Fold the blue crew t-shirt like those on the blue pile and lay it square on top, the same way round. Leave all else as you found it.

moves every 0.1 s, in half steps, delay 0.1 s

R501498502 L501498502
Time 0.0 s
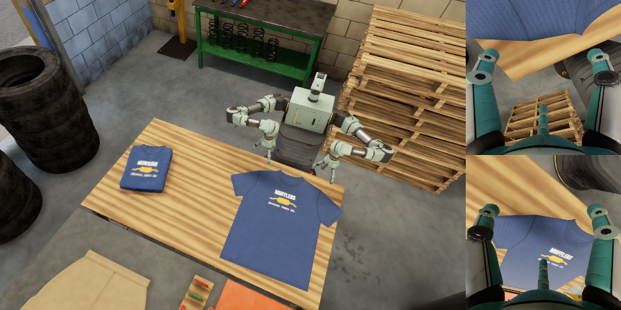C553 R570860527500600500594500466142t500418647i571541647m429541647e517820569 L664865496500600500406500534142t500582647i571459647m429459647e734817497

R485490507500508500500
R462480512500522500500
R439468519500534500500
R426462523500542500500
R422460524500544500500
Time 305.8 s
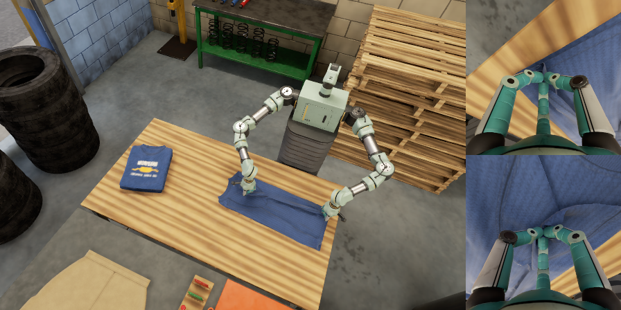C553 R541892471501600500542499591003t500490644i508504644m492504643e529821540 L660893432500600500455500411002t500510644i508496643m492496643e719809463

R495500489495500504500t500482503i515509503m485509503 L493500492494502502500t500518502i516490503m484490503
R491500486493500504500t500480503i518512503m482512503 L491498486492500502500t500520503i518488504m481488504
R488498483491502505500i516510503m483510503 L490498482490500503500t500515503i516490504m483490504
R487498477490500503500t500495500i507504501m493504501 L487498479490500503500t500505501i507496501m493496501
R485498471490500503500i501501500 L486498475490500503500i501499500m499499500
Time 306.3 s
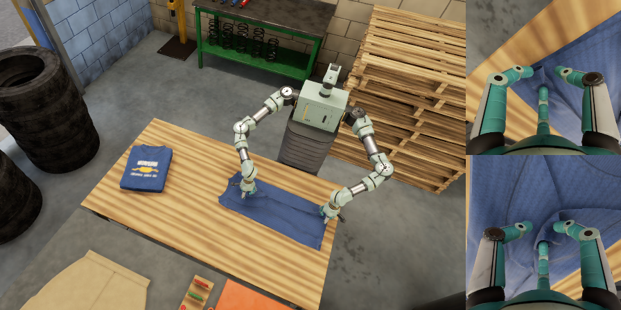C553 R539892468498600496543504590043t500470646i526515646m474515646e529821539 L658894429498600495454495411043t500530646i526485646m474485646e718810463

R483498465490500503500t500501500 L485498473492500502500t500499500
R482498464 L486498469492500502500
R482498462493500504500 L484498469493500504500
R480498462493500504500 L484498469493500504500
R480498464490500503500 L485500471492500502500
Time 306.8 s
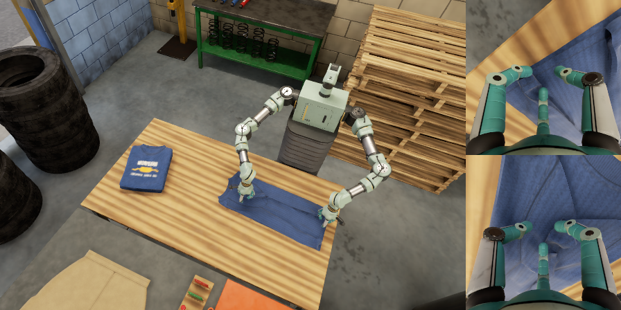C553 R535892459496600491542510590042t500471646i525515646m474515646e533822535 L655894422496599490455489411042t500529646i525485646m475485646e715810462

R480494464490500503500 L485496471492500502500
R481480466490500503500 L482482470492500502500
R484460469489500505500 L483462472
R490434482 L489440478
R498414494 L495424489
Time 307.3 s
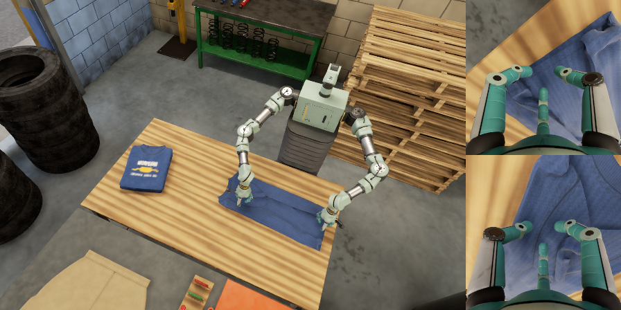C553 R531888453494599485542516589042t500471646i525515646m474515646e535819532 L652890417495599487455486412042t500529646i525485646m475485646e711809461

R502402506 L497414497
R505398511 L500412500
R506398513 L500412500
R506404513 L500416500
R505430509 L501438502
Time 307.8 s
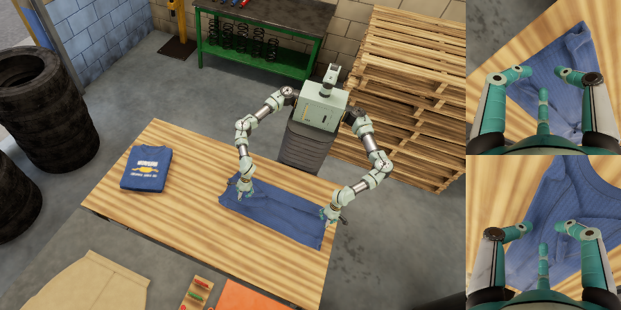C553 R532869454494599484542517589042t500471646i525515646m474515646e530809534 L651874416495599486455485412042t500529646i525485646m475485646e713799461

hold
L501484504
hold
hold
hold
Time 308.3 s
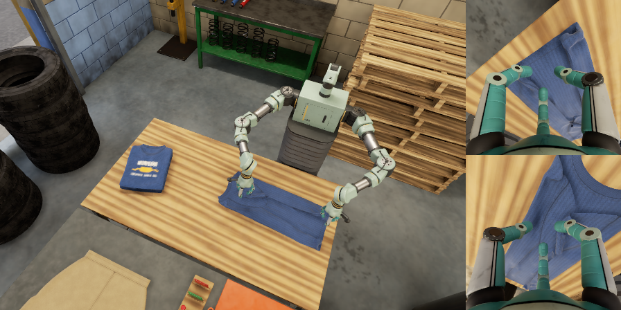C553 R532864454494599484542517589042t500471646i525515646m474515646e530806534 L651869416495599486455486412042t500529646i525485646m475485646e713797461

R514506525504494499500t500495500i504502500m496502500 L508506520504500499500t500496500i497502500m503502500
R527516546508488498500t500489500i509505500m492505500 L516514537506500498500m508505500
R537526564510484497500t500491500 L522522552510500497500t500496500i496502500m504502500
R539530572511482496500 L524522557510500497500t500496500i496502500m504502500
R540530574511480496500 L523524560510500497500t500496500i496502500m503502500
R540530574511480496500e482524531 L523524560510500497500t500496500i496502500
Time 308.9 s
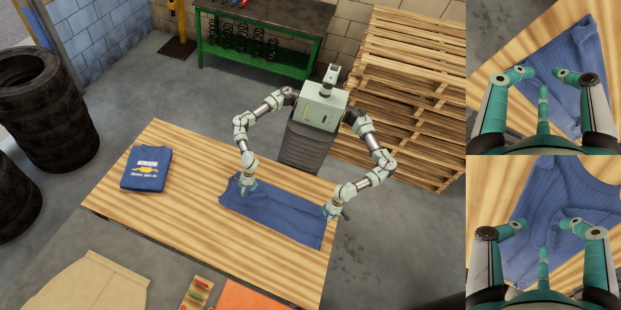C553 R537868463496599489534512593061t500461646i534520646m467519646e525808540 L654873423497600491455490411030t500523646i520488646m481488646e718798462

R541530571511480496500 L525526559511500495500t500496499i495503498m505503498
R539530572513480496500 L525526559511500495500t500488495i485509493m515509492
R541530571513480496500 L525526561511500496500t500497499i497502499m504502499
R539534572513482496500 L525526559510500497500t500494497i492505496m508505496e518510505
R535542567510484497500 L524536556t500507503i507496504m492495504
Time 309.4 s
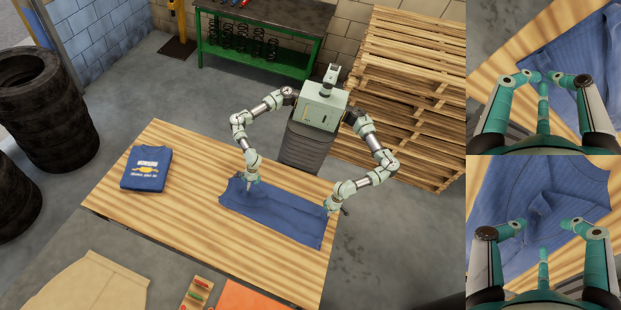C553 R546876479500600498520502598062t500461646i534520646m467520646e522812547 L659879436499600498455498411008t500514644i510494643m491495643e723800463

R527554561506486498500 L522546550t500506503
R522564558502486499500 L521556546
R520566550500486500500 L516558539
R513562529 L510558526
R508556504 L502554508
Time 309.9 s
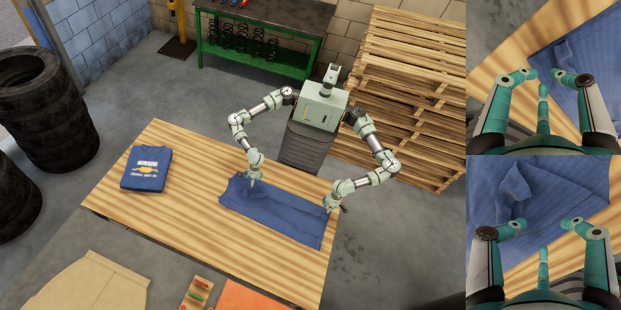C553 R550888489500600500511500599062t500461646i534520646m467520646e520818553 L663889444500600500454500411022t500520647i516490646m484490646e726806464

R502538479 L493538490
R498522459498500501500 L486520475i501500500
R495506449496500501500 L484506467498500501500
R495500445 L481500466
R495496445496500501500 L483498465496500501500
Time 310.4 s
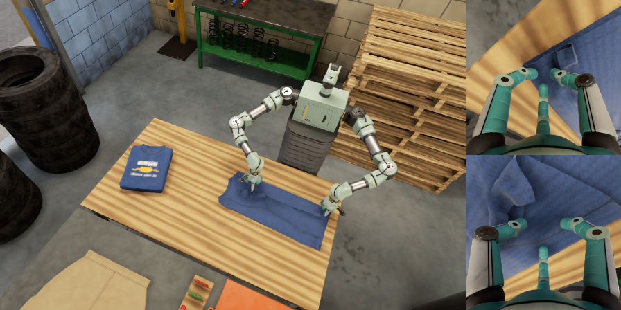C553 R550893482500600499510501599062t500461646i534520646m467520646e524821547 L661895440500600500455500411023t500520647i517490646m484490646e722809463

R497496444496500501500 L480496464
R495496445496500501500 L482498464496500501500
R495496443494500502500 L482498464
R495496443 L482498464496500501500
R495496445 L482498464
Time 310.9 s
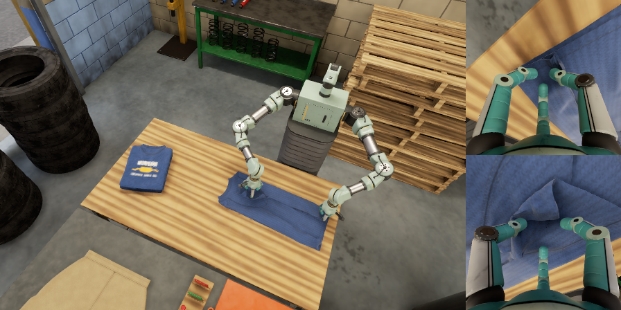C553 R549893472500600497510503599062t500461646i534520646m467520646e529821539 L657895433499600498455498411023t500520647i517490646m484490646e717810462

R495498445496500501500 L480498464496500501500
R495498445496500501500 L480498464496500501500
R495498443494500502500 L480498464
R495498443 L482496464496500501500
R495498445494500502500 L482498464
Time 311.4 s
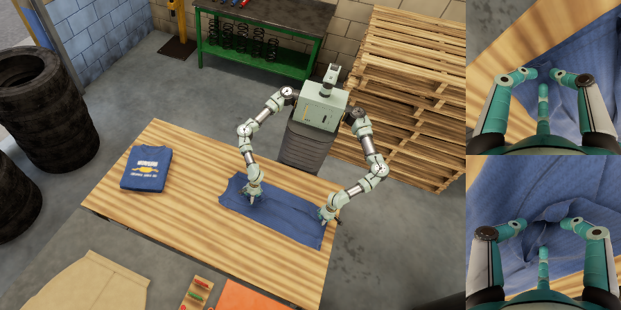C553 R548893460499600495510505599062t500461646i534520646m467520646e537821531 L653895425499600496455496411023t500520647i517490646m484490646e711811461

R495498445 L482498464496500501500
R495498445497500503500 L480498464
R496494447495500504500 L480492464496500501500
R496472455489500505500 L480472462492500502500
R498446467485500505500 L480448464490500503500
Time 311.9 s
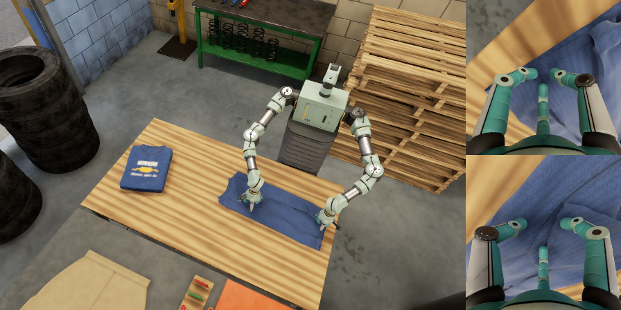C553 R547893448498600492510508599062t500461646i534520646m467520646e546820522 L650895417498600494455494411023t500520647i517490646m484490646e704811461

R501418497487504504500 L486426475
R506400525494508502500 L492416488
R509392548499512498500 L497412499
R511388557503512497500 L501412502
R514388558505512496500e459446530 L501414504
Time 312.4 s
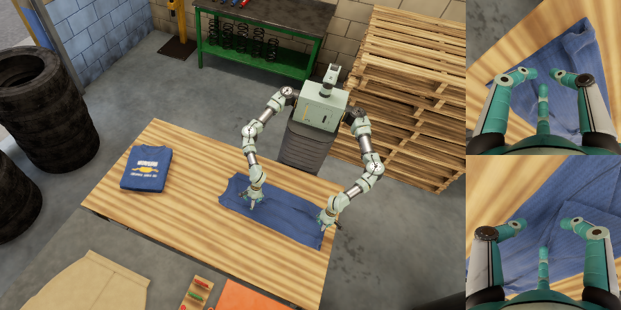C553 R547877449496599487514514598062t500461646i534520646m467520646e537810528 L647881413497600490455490411023t500520647i517490646m484490646e704803460

R514394558507512496500 L501418504
R511424543 L501440504
R506456527 L501464504
R504482511
hold
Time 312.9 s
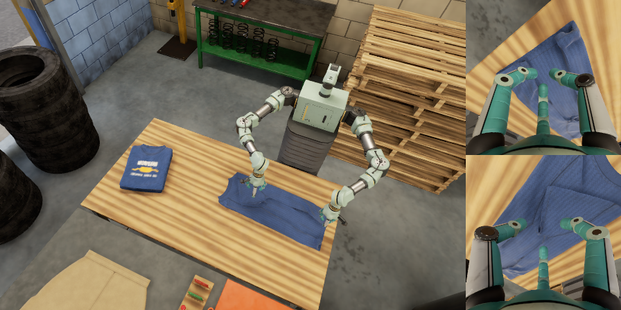C553 R549861458497599490520511597062t500461646i534520646m467520646e531803532 L647869413497600491455490411023t500520647i517490646m484490646e706796460

L501496502
L501496502
R501496504 B500501499
B500509496
B499522489
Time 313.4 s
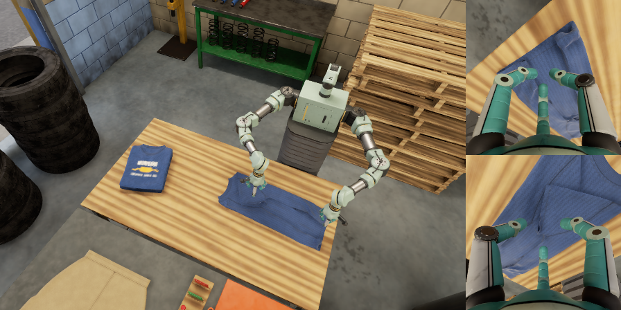C553 R549861458497599490521510597062t500461646i534520646m467520646e533803532 L647869413497600491454490412023t500520647i517490646m484490646e706796459

B499537481
B499547476
B499552474
B498549476
B499540480
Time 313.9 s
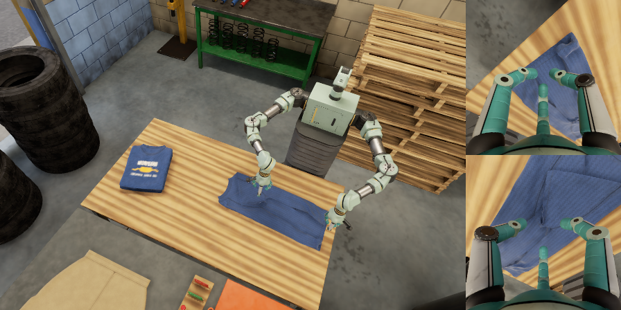C553 R562861457496599490528510596062t500461646i534520646m467520646e551803533 L656869405496600491448490415023t500520647i517490646m484490646e718796446

L490494507498500501500 B499526486
B500511494
hold
hold
hold
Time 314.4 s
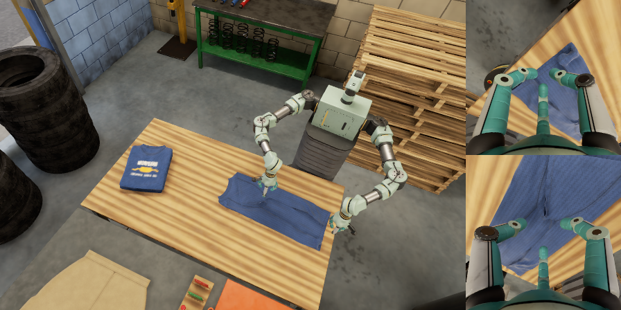C553 R564861458496599490531510595062t500461646i534520646m467520646e555803534 L657869402495599491445490417023t500520647i517490646m484490646e720796442

hold
hold
hold
hold
hold
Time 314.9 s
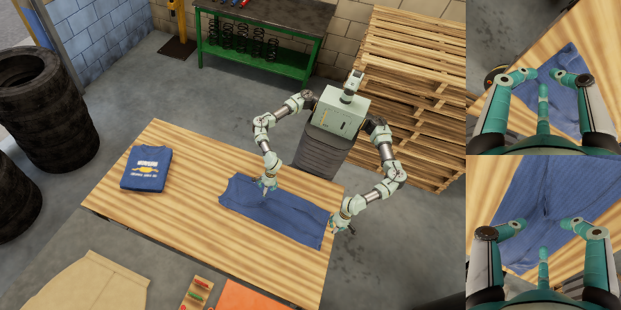C553 R566861457496599491531510595062t500461646i534520646m467520646e556803533 L658869402495599491445490417023t500520647i517490646m484490646e721796442

hold
hold
hold
R507496502500502500500 L503496501500502500500t500501500i501499500m499500500
R531496499499512498500t500504500i496498500m504497500 L503494497499512498500t500509500i508495500m491495500
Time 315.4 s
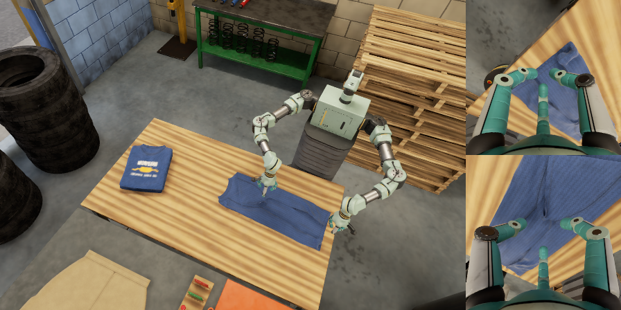C553 R565861457496599490531510595062t500461646i534520646m467520646e556803533 L657869402495599491445490417023t500520647i517490646m484490646e721796442

R560496496499526498500 L502490493499522498500t500513500i511493500m488493500
R582496493499536496500t500504500i496498500 L503488489499532496500
R594496492501540496500t500503499i496497499m504498499 L504488486497536497500
R598496491501542496500t500513496i484490494m516491494 L504488486497538497500
R598494493501542496500t500504499i495497499m505497499 L504486486497538497500
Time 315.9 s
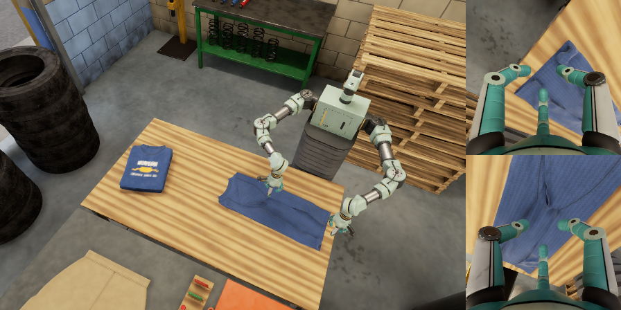C553 R577861456496600491548510587049t500467646i528516646m472516646e559805528 L658867400496599491432490427049t500533647i528484646m472483646e720795442

R598494493501542496500t500510498i488493496m512493496 L502486485499536496500
R600492492501542496500t500493502i508505503m492505503 L502486487499536496500
R598492491501542496500t500493502i508505503 L502486487499536496500
R598492491499542496500 L502486487497538497500
R598492491499542496500 L503486484496538495500
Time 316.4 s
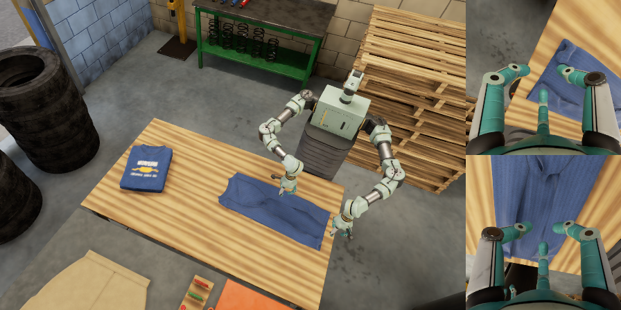C553 R597860454497600493571508570046t500468646i526515646m474515646e567806520 L658865397496599491416491447050t500533647i528483647m471483646e718793443

R598494491499542496500 L504488486496538495500
R598494491500542494500 L504488486496538495500
R596494491500542494500 L500488487499538496500
R591496489500544494500e558506459 L491488492499538496500
R584498487500544494500 L479488498499536496500
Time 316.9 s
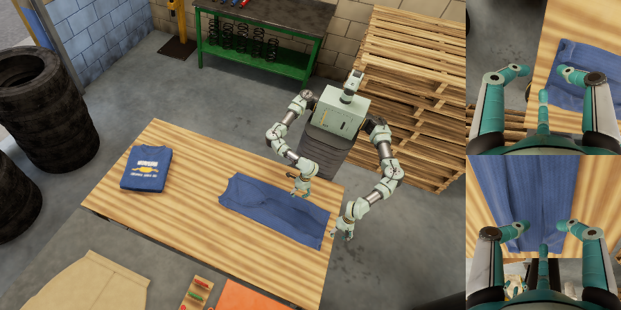C553 R616859451498600493589505546050t500467646i528517647m472517646e578808512 L659864393496599490405494471050t500533647i528483647m471483646e715792443

R578500482498546494500 L470490505497536497500
R576500481498546494500e558500465 L467490508497536497500
R574500481498546494500 L467492508497538497500
R574500481498546494500 L467490508499538496500
R576500483498546494500e563498468 L465492509499538496500
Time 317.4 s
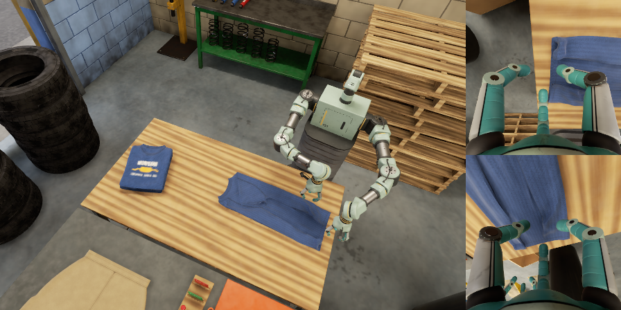C553 R631859447499600493599502516050t500467646i528517647m472517646e589809505 L653862393496599490400496496050t500533647i528483647m471483646e709792444

R576500483498546494500e563502472 L465492509499536496500
R574500481498546494500e563500474 L465492509499536496500
R574500481498546494500e566500475 L465492509499536496500
R574500481498546494500e569496474 L465490509499536496500
R576500481498546494500e572492476 L465490509497538497500
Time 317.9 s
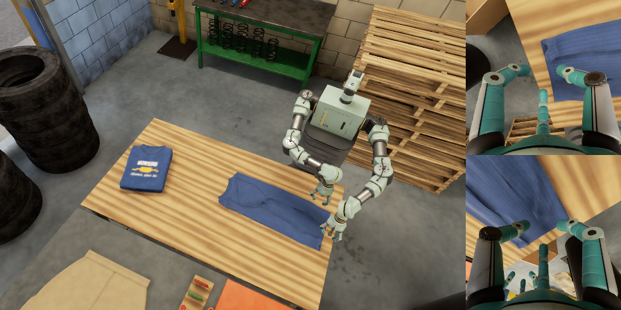C553 R648860443501600493598498482050t500467646i528517647m472517646e601808500 L646861394496600491403498524050t500533647i528483647m471483646e701792445

R576500481498546494500e571492480 L467490508497538497500
R572500482498544494500e570496482 L467492508497536497500
R551500488498532494500 L477494507
L486496509499514498500
hold
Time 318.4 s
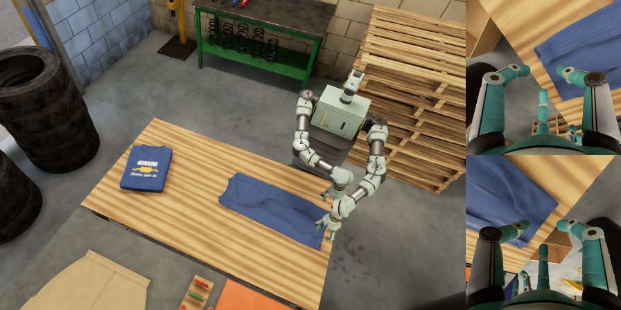C553 R660861439502600492590495458050t500467646i528517647m472517646e612807497 L640860394496599490409501542050t500533647i528483647m471483646e695792447

hold
hold
hold
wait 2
L502496508
hold
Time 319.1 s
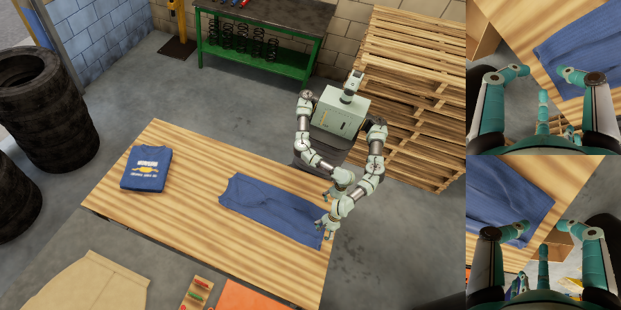C553 R660861439503600491590494456050t500467646i528517647m472517646e613808497 L640860394496599491410501544050t500533647i528483647m471483646e694792448

hold
hold
hold
R499500504 L502500506
R499510504e504514499 L502510506e490520503
R499528504e504530499 L502528506e490538503
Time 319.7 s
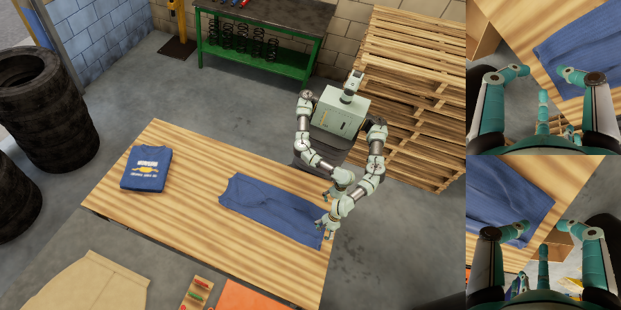C553 R660862439503600491590494456050t500467646i528517647m472517646e612808497 L640861395496599490410501544050t500533647i528483647m471483646e695792447

R499548503e504550501 L502548506e489556504
R499560503e506558498 L500560506e489566504
R499562503e506564498 L499562504e489568504
R499556504e504560499 L500558506e489566504
R499554504e504560499 L502554506e490566503
